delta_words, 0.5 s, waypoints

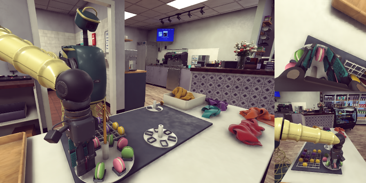R -155 302 330, 0 100 0, -71 0 70, 33. Camera 1180, 1 24 97, 100 -2 0

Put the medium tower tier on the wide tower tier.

R right 6 up 188 away 7 tipaway 1 cw 1 tipright 1
